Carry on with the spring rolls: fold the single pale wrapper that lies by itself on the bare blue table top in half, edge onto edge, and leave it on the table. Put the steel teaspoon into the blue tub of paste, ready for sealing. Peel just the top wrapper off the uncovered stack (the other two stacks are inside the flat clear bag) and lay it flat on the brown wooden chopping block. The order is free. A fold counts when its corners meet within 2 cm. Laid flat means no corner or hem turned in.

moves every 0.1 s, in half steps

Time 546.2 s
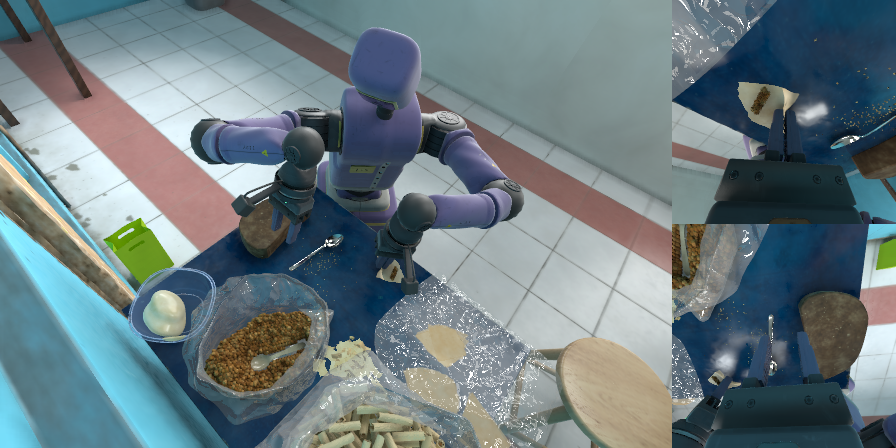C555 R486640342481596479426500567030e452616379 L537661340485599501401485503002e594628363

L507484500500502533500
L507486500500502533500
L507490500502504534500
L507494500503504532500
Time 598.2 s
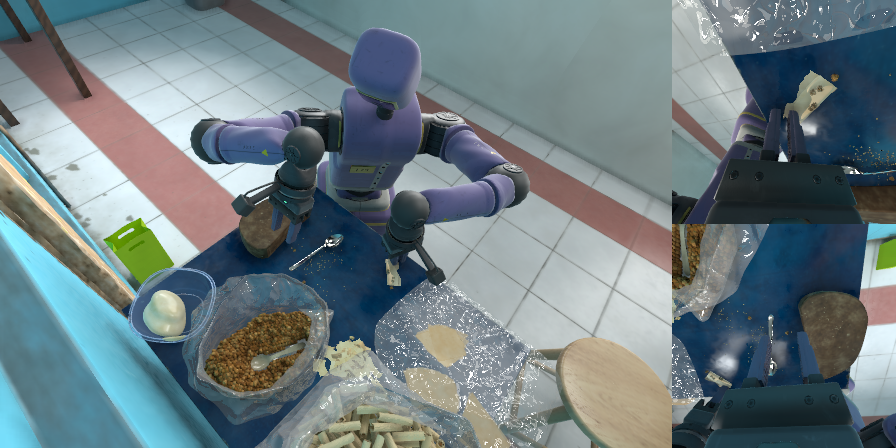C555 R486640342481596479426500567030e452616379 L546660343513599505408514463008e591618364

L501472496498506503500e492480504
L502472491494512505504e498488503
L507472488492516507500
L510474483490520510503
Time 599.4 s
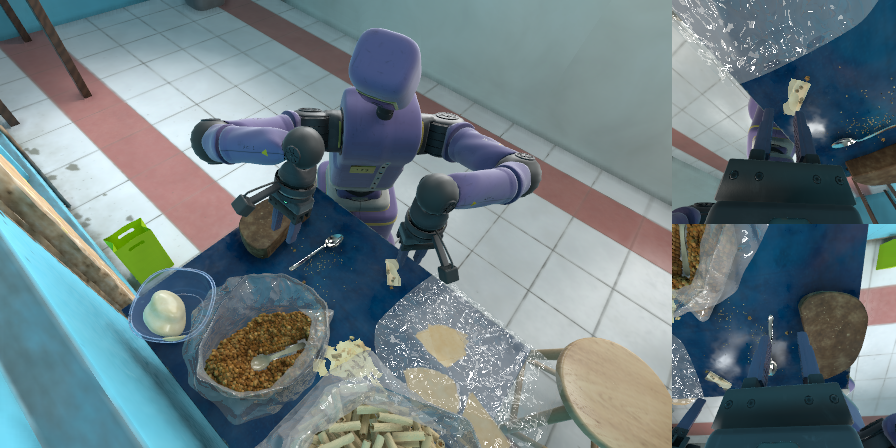C555 R486640342481596479426500567030e451616379 L548649336501600493401500486023e595614367

L502498504500500500497
hold
hold
hold
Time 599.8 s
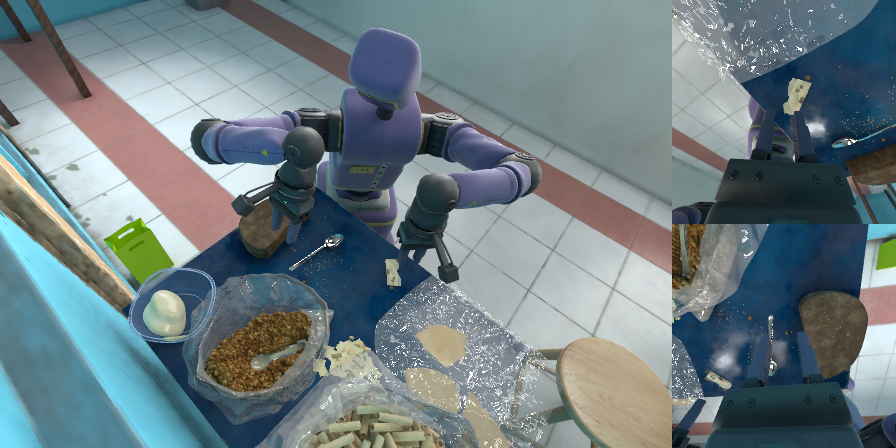C555 R486640342481596479426500567030e452616379 L548649336501600493401500486020e595614367

hold
hold
hold
hold
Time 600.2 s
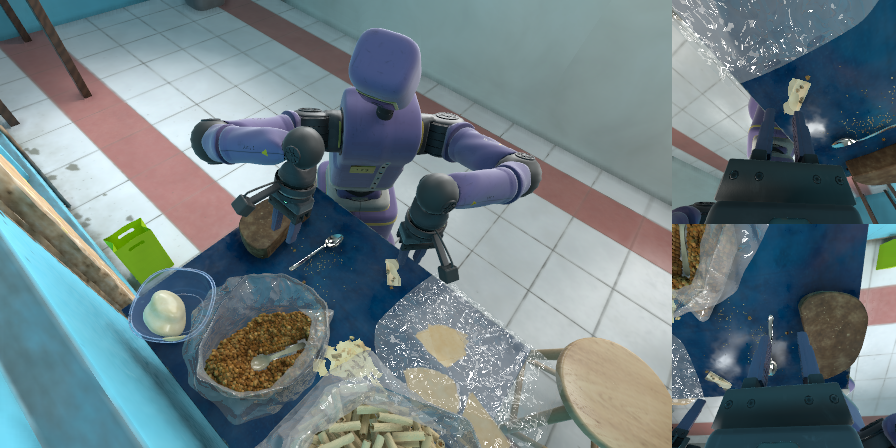C555 R486640342481596479426500567030e452616379 L548649336501600493401500486020e595614367

hold
hold
hold
hold
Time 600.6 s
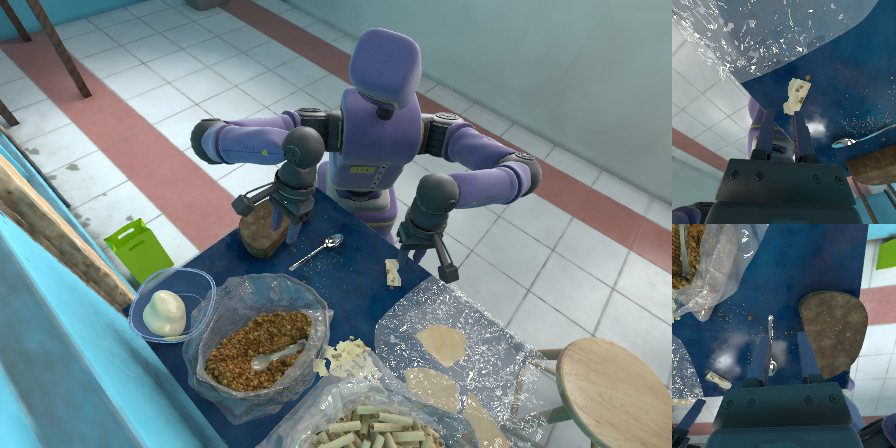C555 R486640342481596479426500567030e452616379 L548649336501600493401500486020e595614367

hold
hold
hold
hold
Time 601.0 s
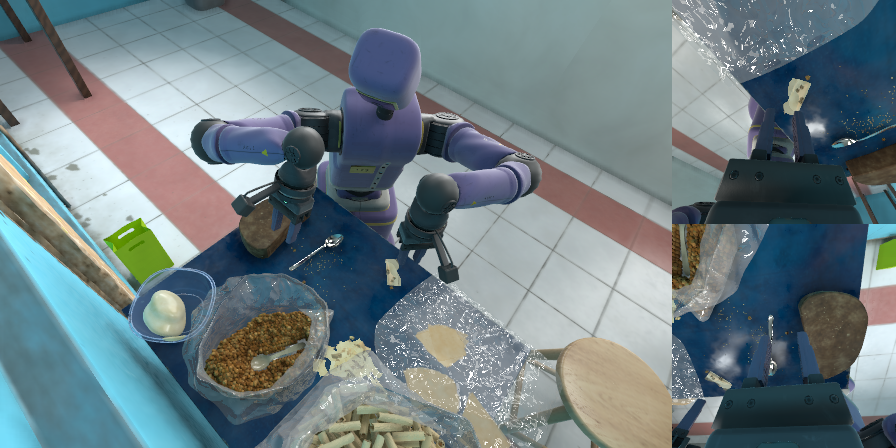C555 R486640342481596479426500567030e452616379 L548649336501600493401500486020e595614367

hold
hold
hold
hold
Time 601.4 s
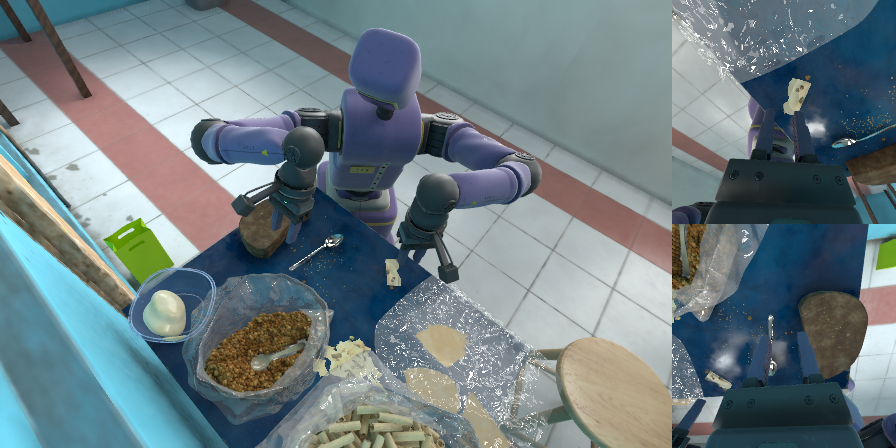C555 R486640342481596479426500567030e452616379 L548649336501600493401500486020e595614367

hold
hold
hold
hold
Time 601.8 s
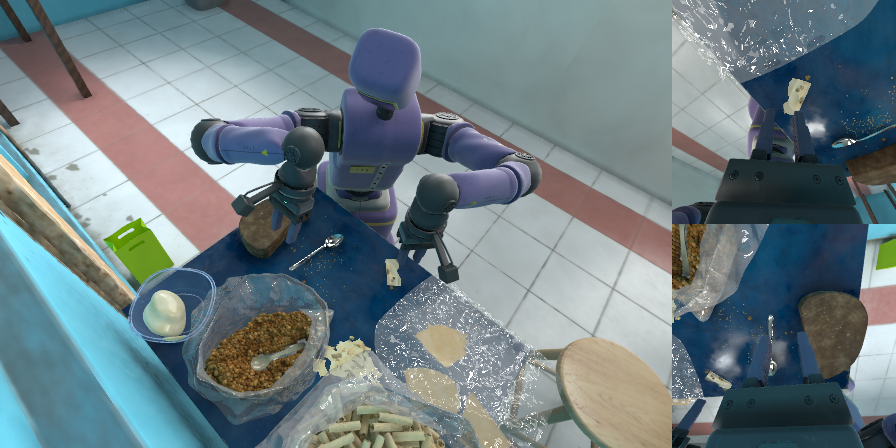C555 R486640342481596479426500567030e452616379 L548649336501600493401500486020e595614367

hold
hold
hold
hold
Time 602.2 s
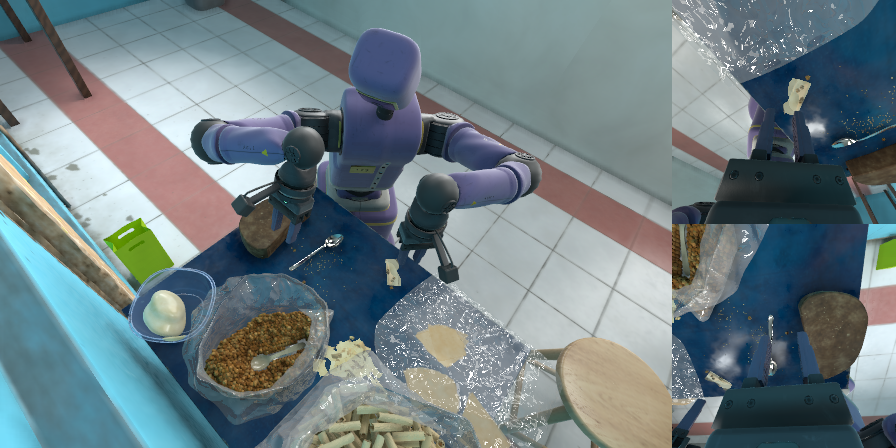C555 R486640342481596479426500567030e452616379 L548649336501600493401500486020e595614367

hold
hold
hold
hold
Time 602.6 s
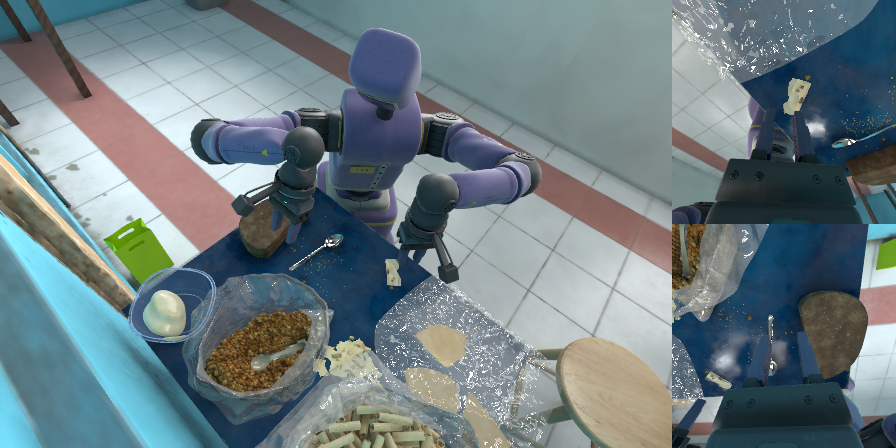C555 R486640342481596479426500567030e452616379 L548649336501600493401500486020e595614367

hold
hold
hold
hold
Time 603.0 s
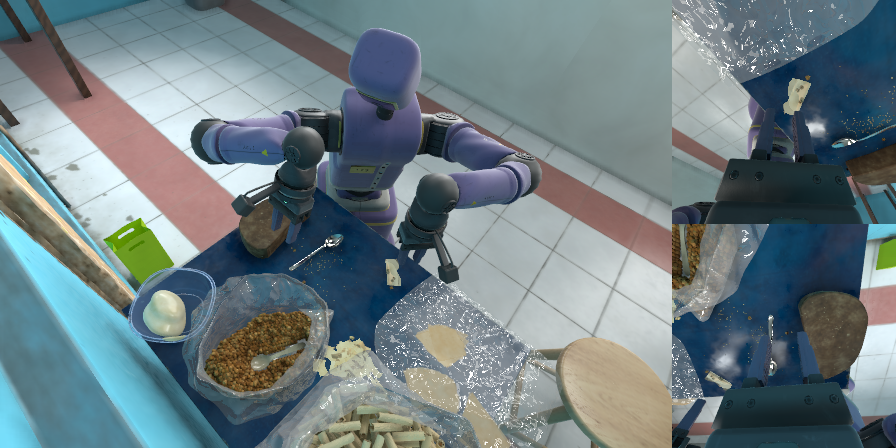C555 R486640342481596479426500567030e452616379 L548649336501600493401500486020e595614367

hold
hold
hold
hold
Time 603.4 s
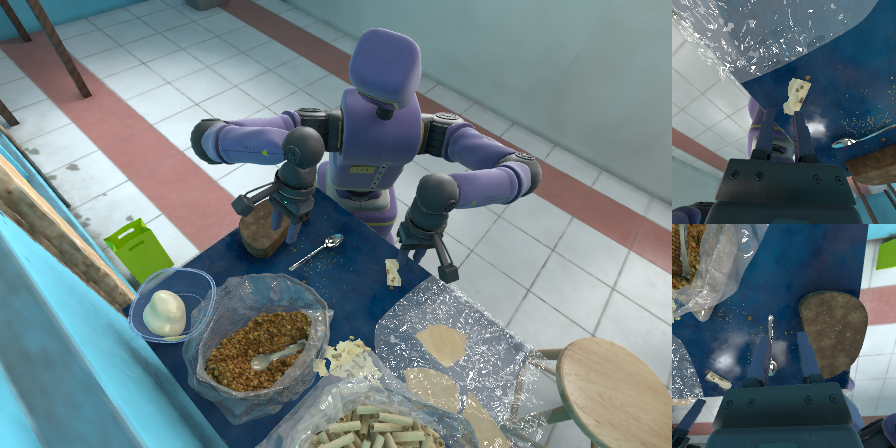C555 R486640342481596479426500567030e452616379 L548649336501600493401500486020e595614367

hold
hold
hold
hold
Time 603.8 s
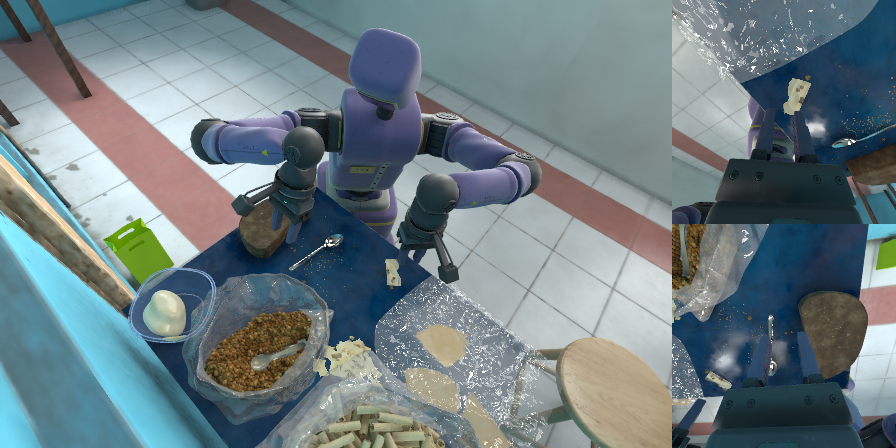C555 R486640342481596479426500567030e452616379 L548649336501600493401500486020e595614367

hold
hold
hold
hold
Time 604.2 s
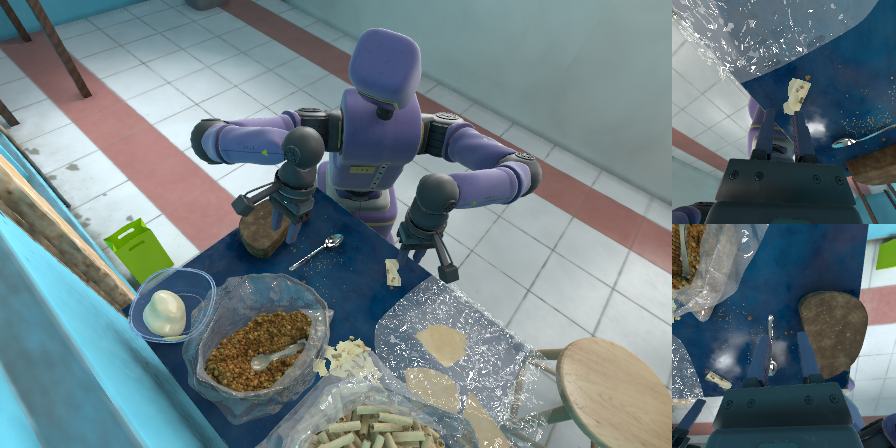C555 R486640342481596479426500567030e452616379 L548649336501600493401500486020e595614367

hold
hold
hold
hold
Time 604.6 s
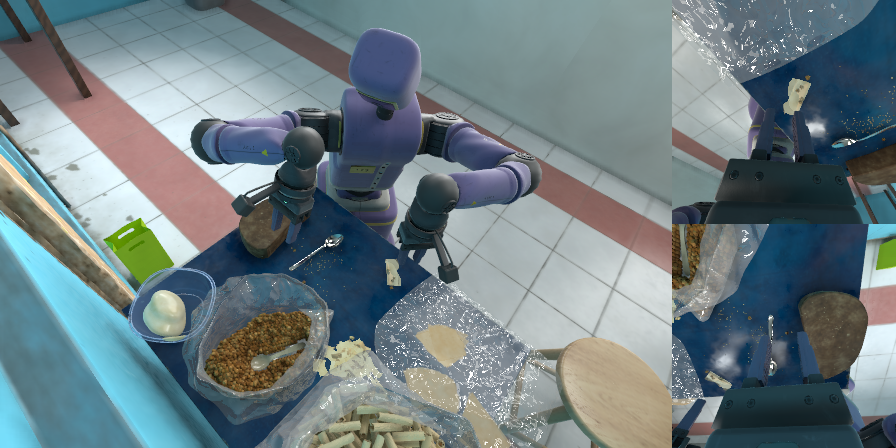C555 R486640342481596479426500567030e452616379 L548649336501600493401500486020e595614367

hold
hold
hold
hold
